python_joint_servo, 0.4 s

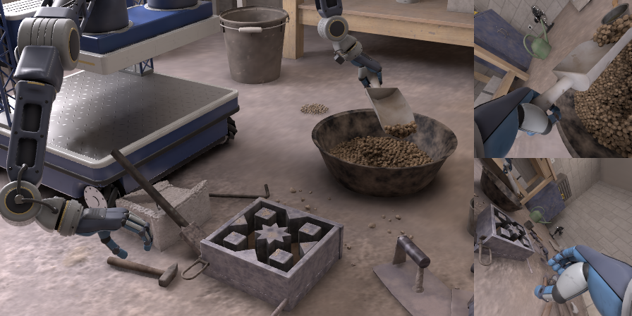R joints 56 99 -4 39 -109 -79 43, 648 -506 198, 36 31 -88, 67 58 47, 40, tips 12 13 104, 18 66 105, 3 66 105, -10 67 102. L joints 41 72 10 98 9 -29 -19, 680 427 206, 2 2 -100, -85 -53 -3, 0, tips 14 -43 99, 15 -52 104, 5 -29 63, -8 -27 57. Torso joints 80. Camera 1356 -1099 830, -55 70 -45, 80 59 -4
right.servo_j([0.979, 1.730, -0.069, 0.673, -1.898, -1.375, 0.742])
right.gripper.move(0.040)
right.move_thumb(0.012, 0.013, 0.104)
right.move_index(0.018, 0.066, 0.105)
right.move_middle(0.003, 0.066, 0.105)
right.move_ring(-0.010, 0.067, 0.102)
left.servo_j([0.712, 1.260, 0.179, 1.707, 0.161, -0.504, -0.327])
left.gripper.move(0.000)
left.move_thumb(0.014, -0.043, 0.099)
left.move_index(0.015, -0.052, 0.104)
left.move_middle(0.005, -0.029, 0.063)
left.move_ring(-0.008, -0.027, 0.057)
torso.move(0.080)

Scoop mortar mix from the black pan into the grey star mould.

right.servo_j([0.979, 1.734, -0.071, 0.665, -1.899, -1.377, 0.746])
right.move_thumb(0.012, 0.014, 0.104)
right.move_ring(-0.010, 0.066, 0.102)
left.servo_j([1.080, 1.502, 0.490, 1.598, -0.310, -0.478, -0.184])
left.move_thumb(0.015, -0.048, 0.097)
left.move_index(0.016, -0.041, 0.101)
left.move_middle(0.005, -0.034, 0.059)
left.move_ring(-0.008, -0.032, 0.052)
